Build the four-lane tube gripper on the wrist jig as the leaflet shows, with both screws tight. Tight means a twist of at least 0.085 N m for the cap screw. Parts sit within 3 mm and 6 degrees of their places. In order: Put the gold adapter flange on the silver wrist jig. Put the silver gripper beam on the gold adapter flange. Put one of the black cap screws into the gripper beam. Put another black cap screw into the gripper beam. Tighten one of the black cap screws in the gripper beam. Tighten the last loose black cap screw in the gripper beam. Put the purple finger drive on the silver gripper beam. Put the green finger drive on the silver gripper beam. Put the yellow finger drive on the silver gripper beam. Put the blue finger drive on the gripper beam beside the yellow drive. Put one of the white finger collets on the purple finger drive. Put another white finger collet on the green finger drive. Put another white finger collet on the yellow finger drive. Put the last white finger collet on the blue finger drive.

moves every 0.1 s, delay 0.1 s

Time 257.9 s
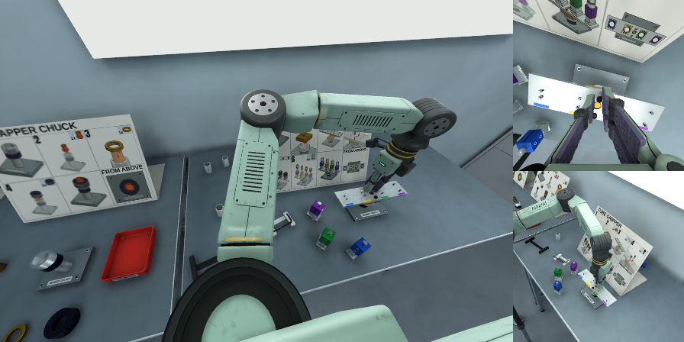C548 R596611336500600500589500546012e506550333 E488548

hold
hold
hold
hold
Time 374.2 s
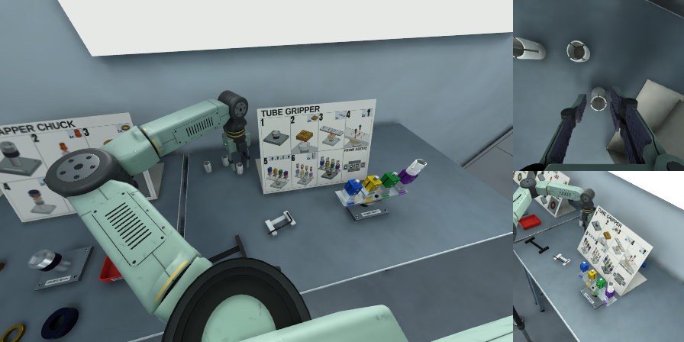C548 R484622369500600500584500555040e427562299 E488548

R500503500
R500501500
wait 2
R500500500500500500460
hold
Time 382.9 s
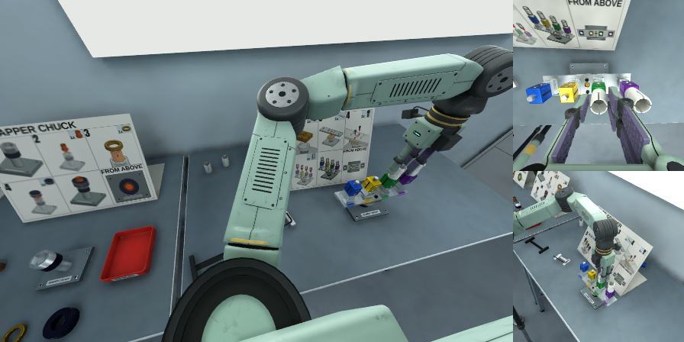C548 R604588335500600500598500521040e516543330 E488548

hold
hold
hold
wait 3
R500490501500499500500
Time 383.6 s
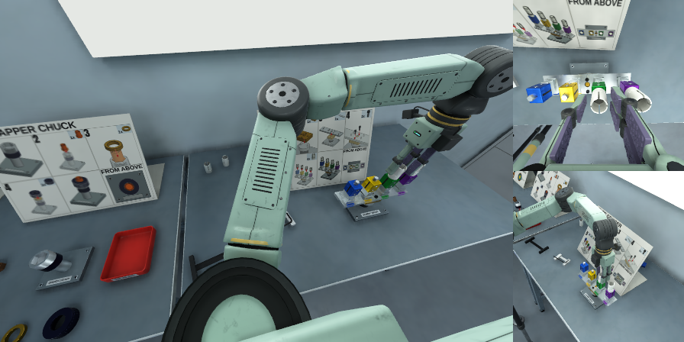C548 R604588335500600500598500521039e516543329 E488548

R499481501
R492475498
R483476496
R468485494500499500500
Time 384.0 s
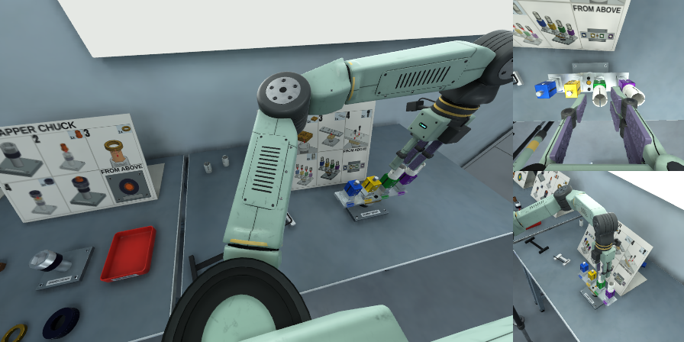C548 R602580334500600500598500522039e513538328 E488548

R458494492
R453500492
R453501492500499501500
R454502491e456504499
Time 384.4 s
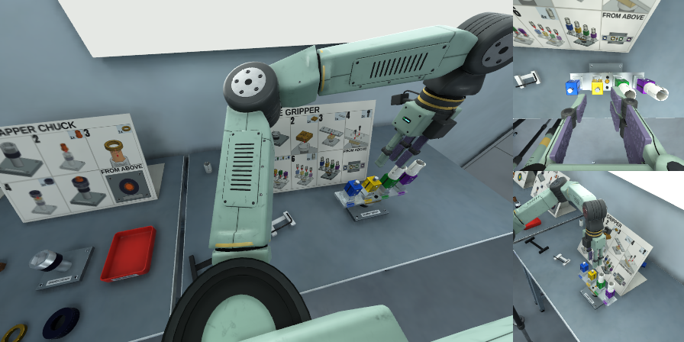C548 R587577331501600500597499523039e499537328 E488548

R454503491499498501500
R453505492
R453506493
R453506493499499501500
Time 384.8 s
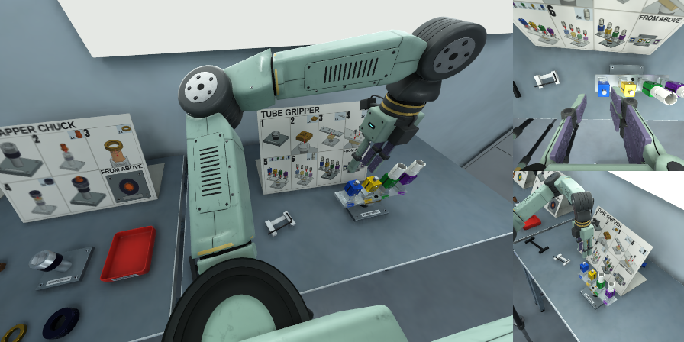C548 R568578327500600500597500525039e480538326 E488548

R455507493e457511489
R455507494500499501500
R454508495500498500500
R456508496e460517484
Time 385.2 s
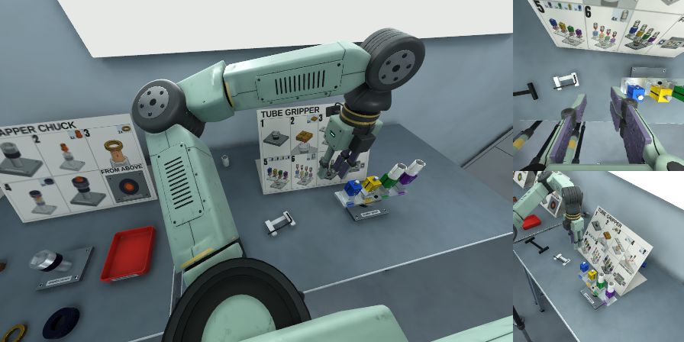C548 R548581324500600501596500526039e461542321 E488548

R457508497499499501500
R457508499499499501500e461505472
R457508500499498501500e461501466
R456509501e463500462
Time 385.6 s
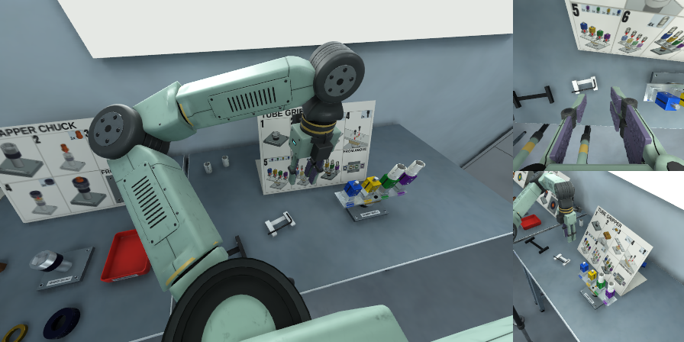C548 R530585322500600500596500528039e443548311 E488548

R456510503e465502460
R455511505500499500500e467500456
R456511507500498500500e471501457
R456512509500498501500e476505461
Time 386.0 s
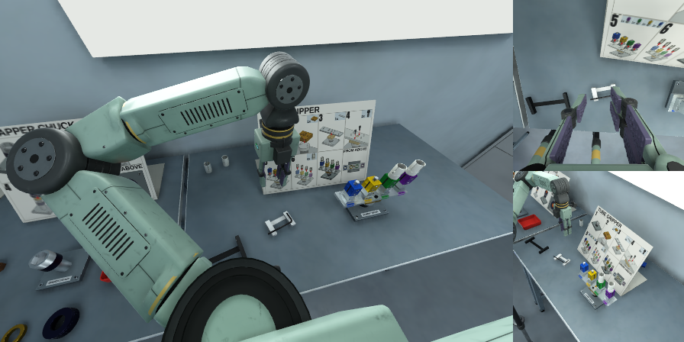C548 R511588323500600500595500530039e428549293 E488548

R455512512500498501500e480501461
R458512514
R461512516500499501500
R464513520500499500500
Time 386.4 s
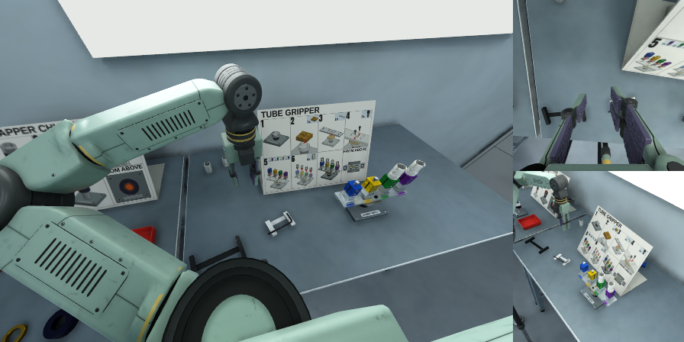C548 R490595329500600500595500533039e418553276 E488548

R465513523500498500500e494509487
R466513525e498494487
R466512528501499501500
R466512531501498501500
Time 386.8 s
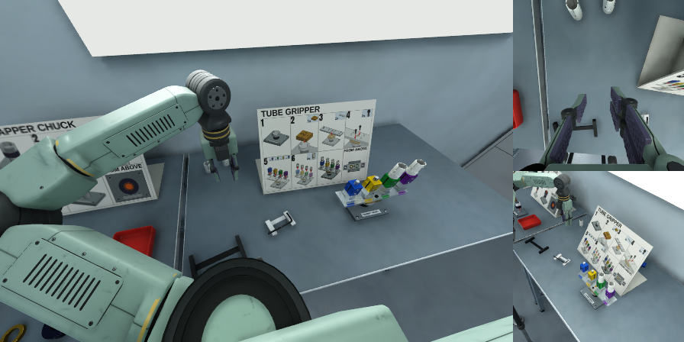C548 R477599337501600499594500534039e416553272 E488548

R469513532
R472513535501499501500
R476513537501499501500
R479514539
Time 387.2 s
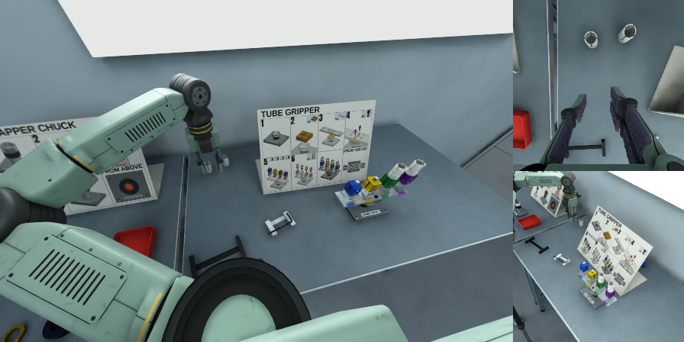C548 R463604350500600499593500536039e416556274 E488548

R480514538501499500500
R483514533
R487513527501499501500
R493512519
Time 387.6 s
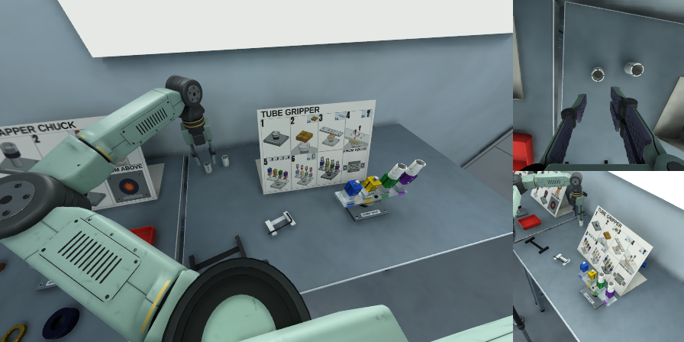C548 R454610365500600499593500537039e419560282 E488548

R497510512
R499506505
hold
hold
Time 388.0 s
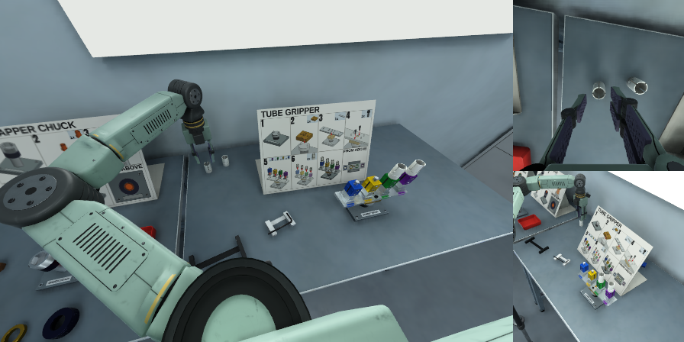C548 R451615370499600500593501538039e420561286 E488548

hold
R500504502
R499509503
R500514503
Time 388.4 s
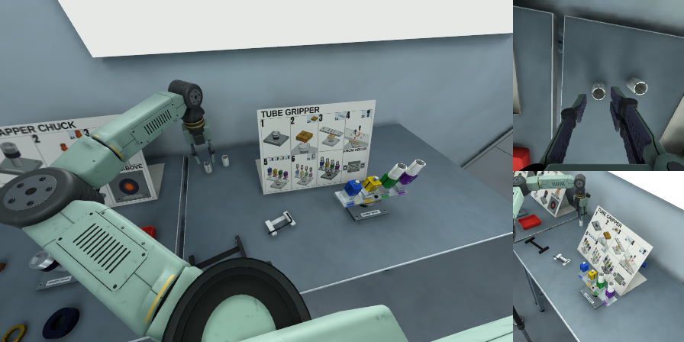C548 R451616371499600500593501538039e420562287 E488548

R500516502
R500515500
R500513499
R500510500
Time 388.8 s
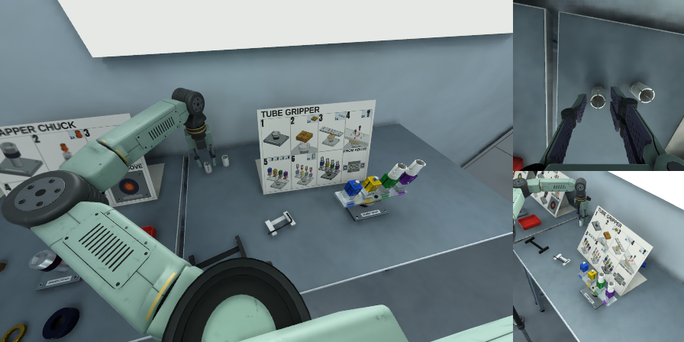C548 R451621371499600500593501538039e420565287 E488548

R500507500
hold
R500501500
hold
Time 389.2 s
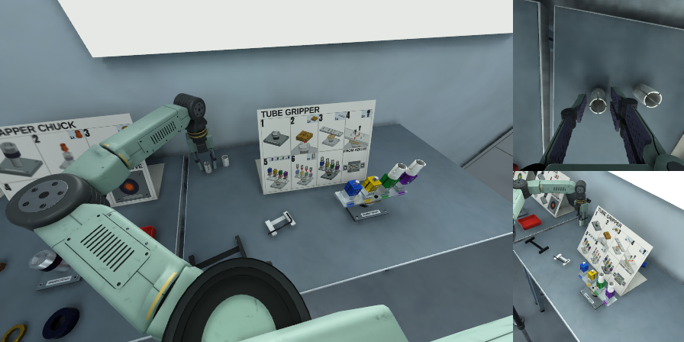C548 R451624371499600500592501538039e419566287 E488548

hold
R500500500500500500460
hold
hold
hold
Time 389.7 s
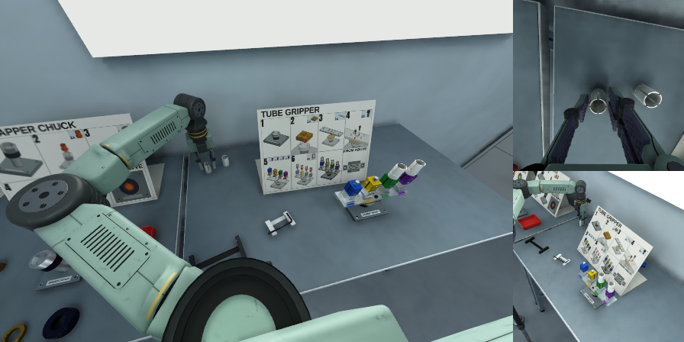C548 R451624371499600500593501538029e419566287 E488548

hold
hold
hold
hold
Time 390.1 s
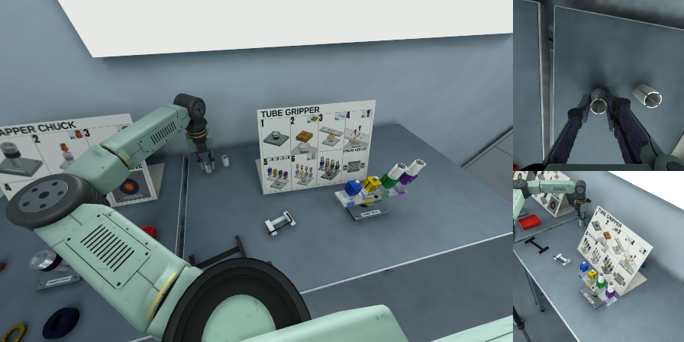C548 R451624371499600500593501538025e419566287 E488548

R500490500
R500479498500500499500
R502469494
R505464489
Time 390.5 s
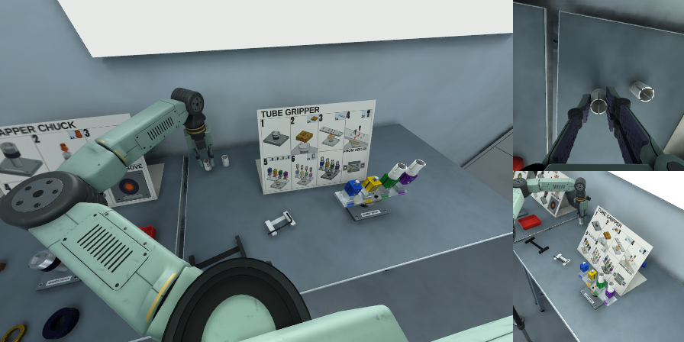C548 R451619371500600500593500538025e420564286 E488548

R509465482499501500500
R513471474
R518479468499501500500
R522483465500502500500
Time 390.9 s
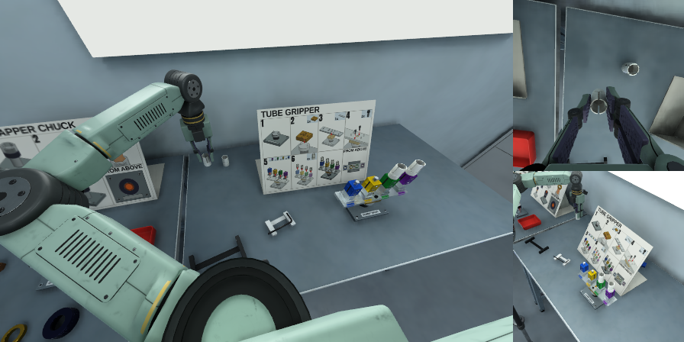C548 R456605362500600500593500537025e419557282 E488548

R524486465
R526487465499501499500
R528489467499501499500e498495490
R530490467499502499500
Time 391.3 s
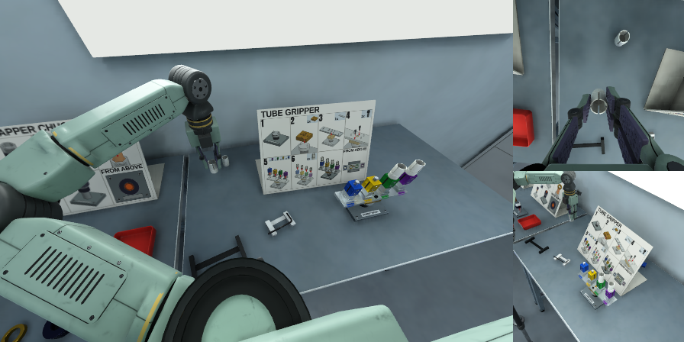C548 R468598346500600501594500535025e417552272 E488548

R533490468
R534490471499501500500
R537490473499501500500
R538491475499501499500
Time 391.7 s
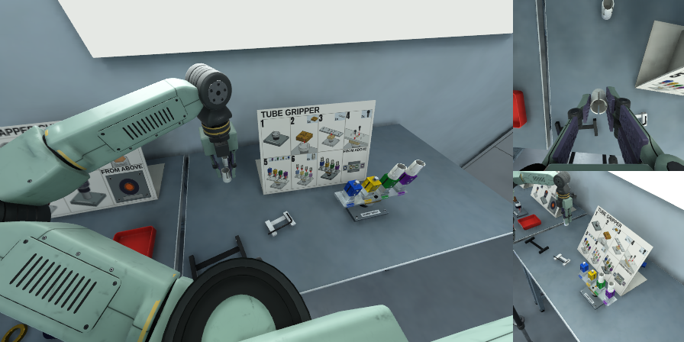C548 R481595335499600501594501533025e418549271 E488548

R536491479499502499500
R537490483
R539490486
R541491488500501499500e516494530
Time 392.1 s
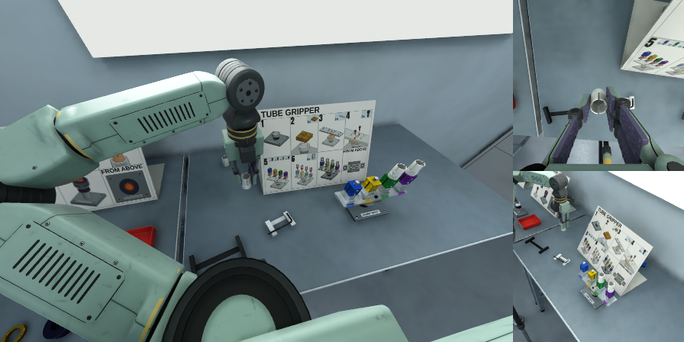C548 R497590326499600500595501531025e422542275 E488548

R543491491e519501538
R545491494499501499500e524496539
R546491496499501500500e529498543
R546491497500501500500
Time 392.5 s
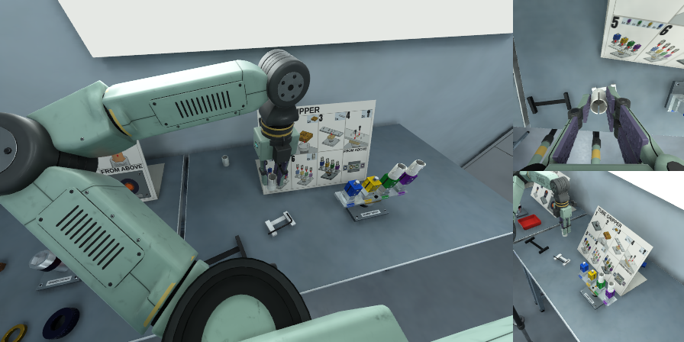C548 R515586323500600500595500530025e430539289 E488548

R545491498500501499500e534498538
R544490499500501499500e536502538
R544490500500502499500e538499534
R542491501e540501531
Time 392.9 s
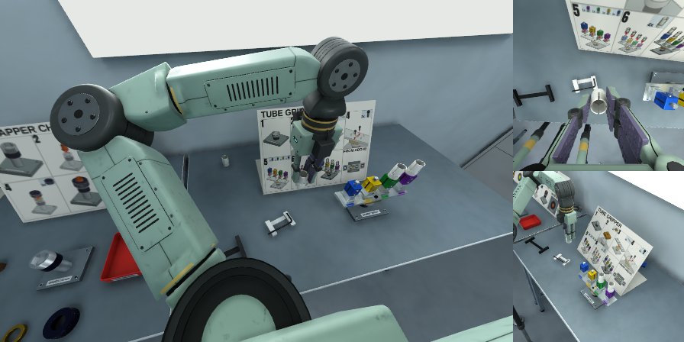C548 R537582323500600499596501528025e449537310 E488548

R543490501501501499500e541500527
R544491503501502499500
R544492504e543492517
R543495504500501500500e545505521
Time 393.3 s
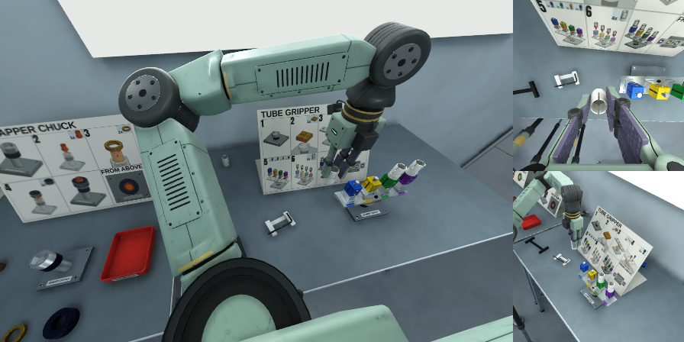C548 R555578324500600500597500526025e467536320 E488548

R544498506500501500500e546508520
R544501508
R544501509501501499500
R541501509
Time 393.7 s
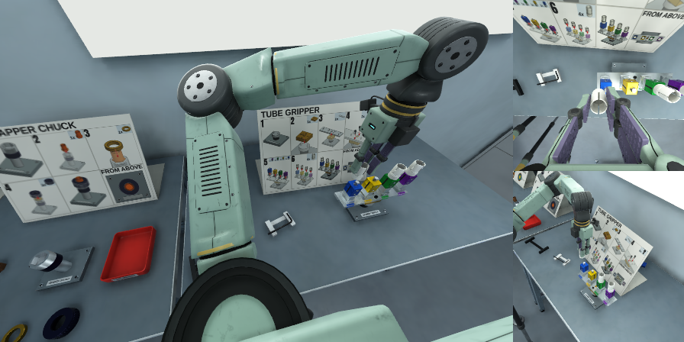C548 R572578327499600499597501525025e482537326 E488548

R536504509
R531507508
R522508505
R514506503
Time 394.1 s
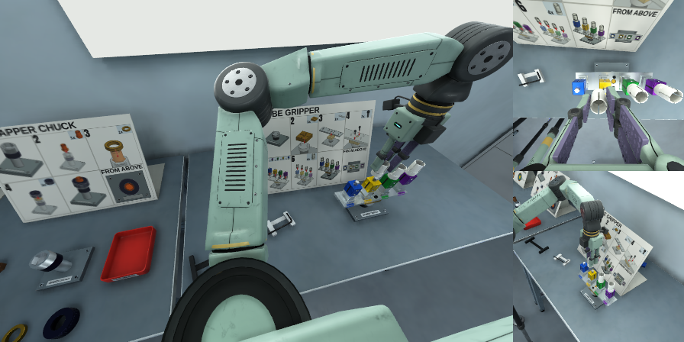C548 R587580330499600499597501524025e497537328 E488548

R507504502
hold
hold
hold
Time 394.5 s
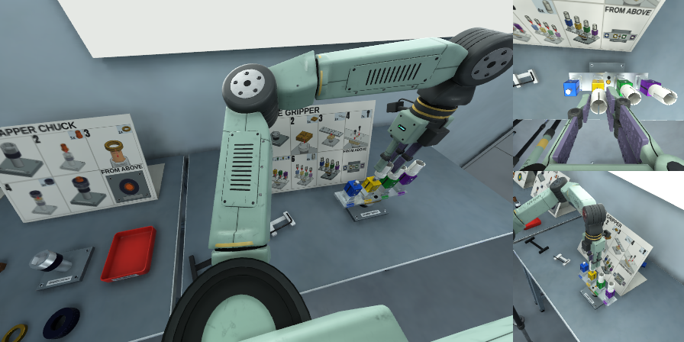C548 R589581331500600500597500524025e501538329 E488548

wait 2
R499501500
R499503499
R499505499
R500506500
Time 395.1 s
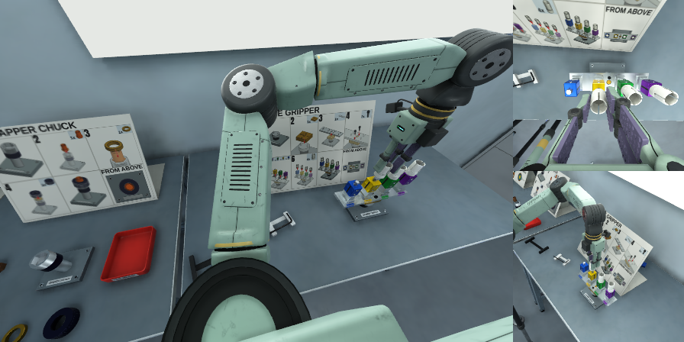C548 R589582331500600500597500524025e500538329 E488548

R500506500e500506503
R500506500
R500505499500501500500
R500505500
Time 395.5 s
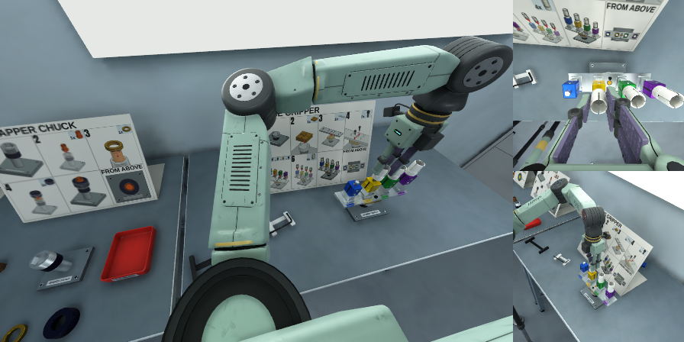C548 R589584331500600500597500524025e500540330 E488548

R500505500
R500506500
R500505499
R500504499
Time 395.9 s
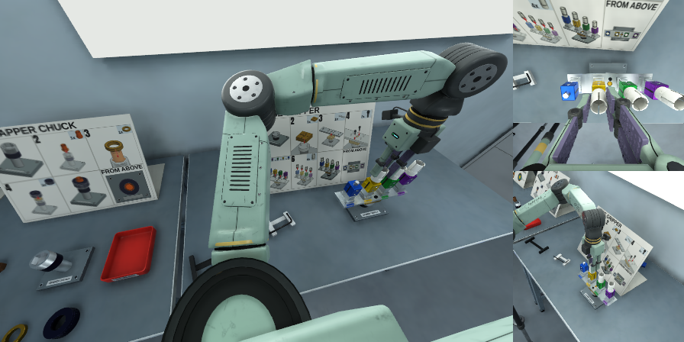C548 R589586331500600500597500524025e500541330 E488548

R500505499
R500505500
R500505500
R500507499
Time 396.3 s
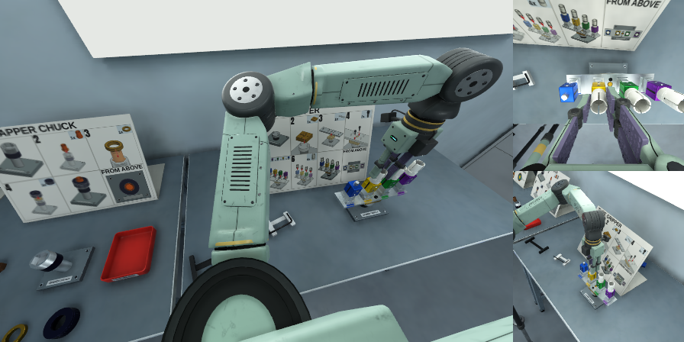C548 R589588331500600500597500524025e500541330 E488548

R500500500
hold
hold
hold
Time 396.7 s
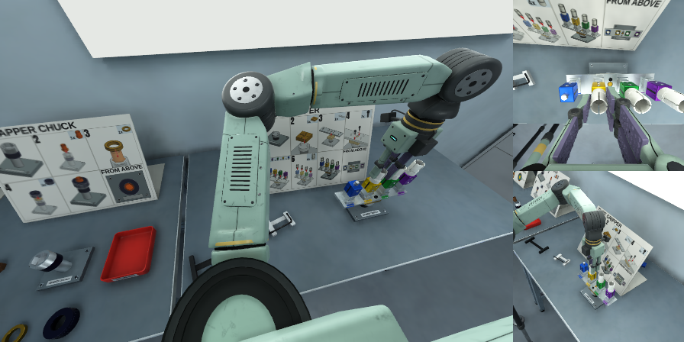C548 R589588331500600500597500524025e500541330 E488548

hold
hold
R500500500500500500515
hold
hold
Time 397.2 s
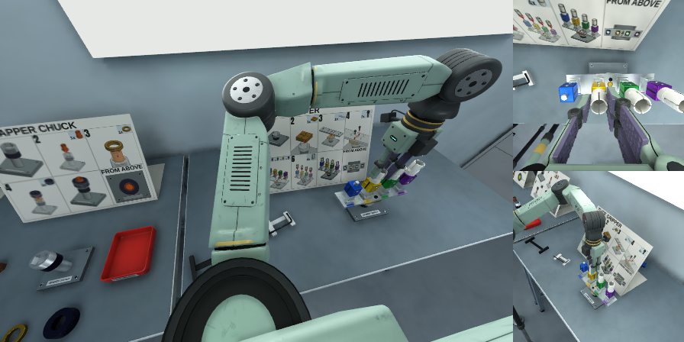C548 R589588331500600500597500524028e500541330 E488548

hold
hold
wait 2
R500499499
hold
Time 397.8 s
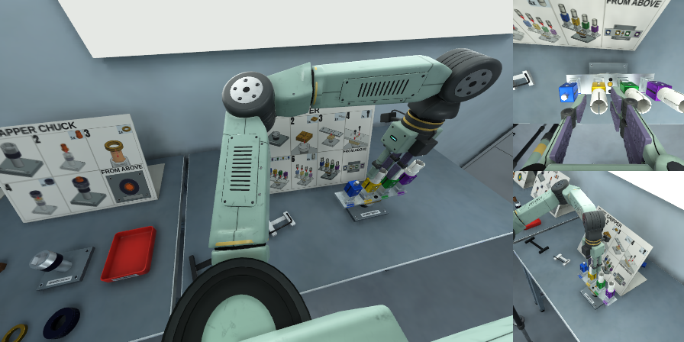C548 R589588331500600500597500524040e500541330 E488548

hold
hold
R500491501
R498481501
R491475499
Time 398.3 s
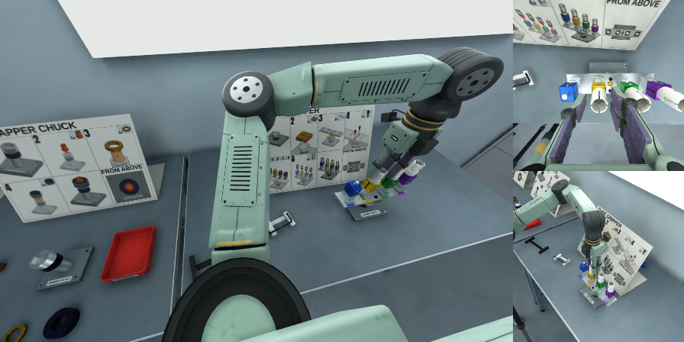C548 R589587331500600500597500524040e500540330 E488548

R482477497
R469486494500501500500
R459495492500502500500
R454500492500503500500
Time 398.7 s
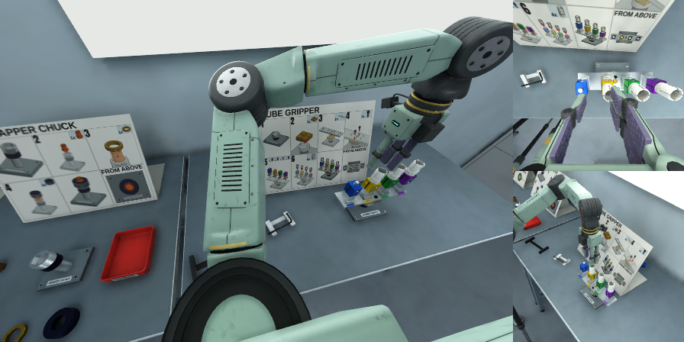C548 R582578329500600500597500523040e493536328 E488548

R455502493499503501500e458508496
R456504493499504501500
R455505493499504501500
R455506493499504501500
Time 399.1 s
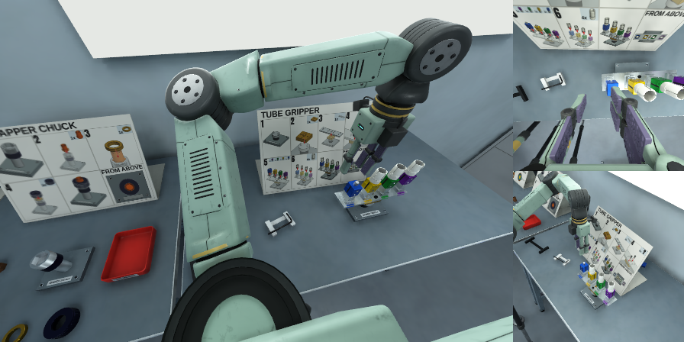C548 R563578326500600500598499518040e474539325 E488548

R456507494500503501500e460516489
R456509495500503500500
R455510496499504500500e457512480
R456510498499504501500e457503473
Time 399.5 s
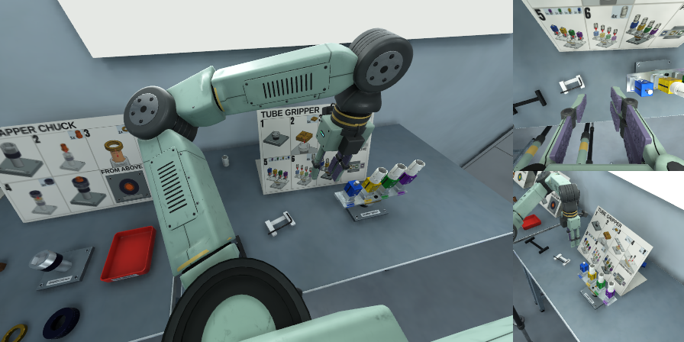C548 R544581323501600501599499513040e456545320 E488548

R457510499500504501500e460505471
R458510500500504501500e462503467
R458510502499504501500e464503465
R457510504499504501500e466500460
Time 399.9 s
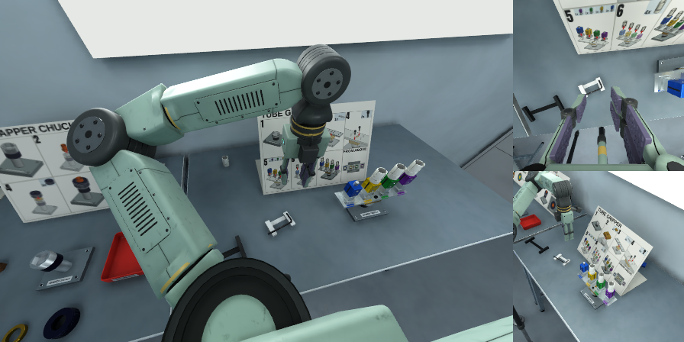C548 R525585322500600501600500507040e439547307 E488548

R456511506500504500500e468505460
R454512507500504500500e471502457
R456512509500504500500e475505461
R458512512500504501500e481501463
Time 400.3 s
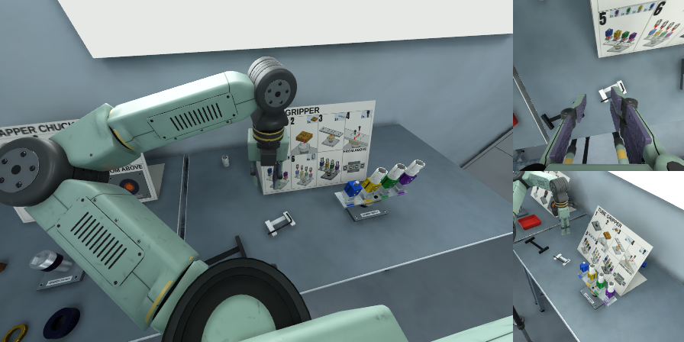C548 R506590324501600500600499501040e425549289 E488548

R461512515500504501500e486504471
R465513519500504501500
R469513522500504500500
R473513526500505501500e496508496
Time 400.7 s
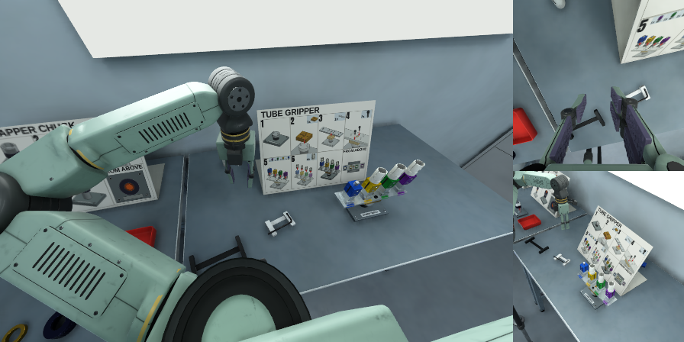C548 R489595330500600499600500495040e418552277 E488548

R473514530501505501500e500496497
R474514534501506501500
R475514535501506500500
R477514536501506500500
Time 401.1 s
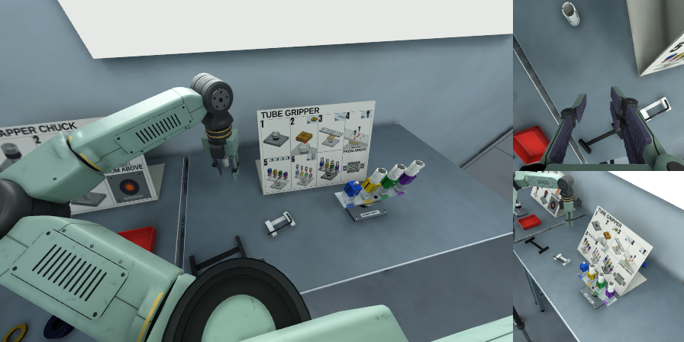C548 R476602344500600499599500486040e417556277 E488548

R479514536501505500500
R483512538501505501500
R488511540501505501500
R496511543501506501500
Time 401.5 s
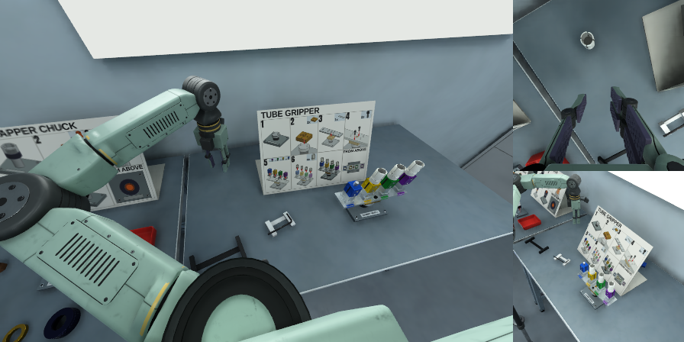C548 R468608357500600499598499479040e419559282 E488548

R502511544501506500500
R506510538501504500500
R506511531501503500500
R506510521
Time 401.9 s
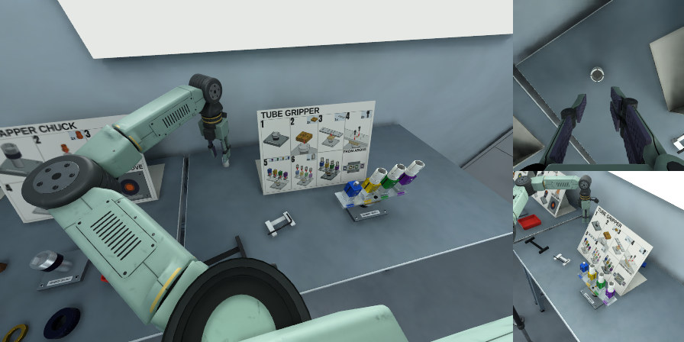C548 R467612374500600499596499472040e425562295 E488548

R506509514
R504504507
hold
hold
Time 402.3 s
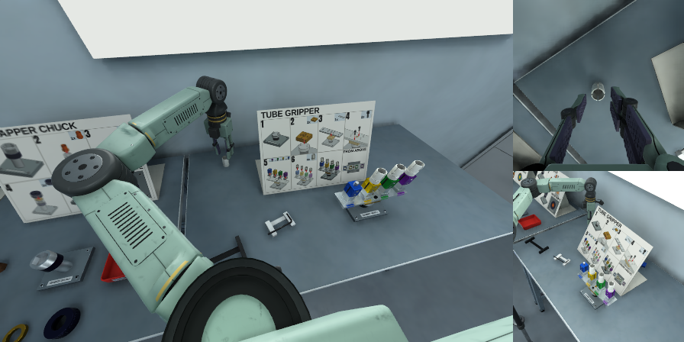C548 R468616381500600499596500471040e428563300 E488548

R500500500
R500501501
R500505501
R501510502
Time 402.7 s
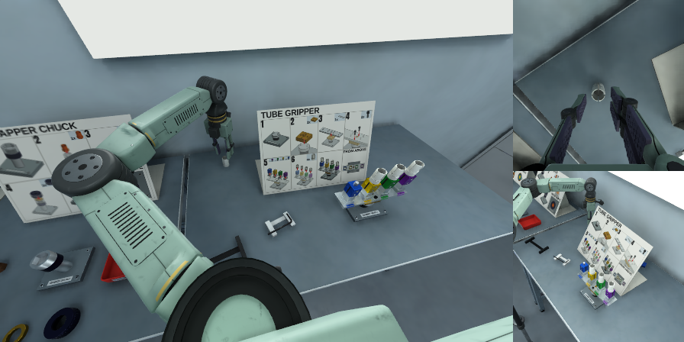C548 R468616381500600500596500471040e428563300 E488548

R501513501
R500515501
R500514500
R500512500
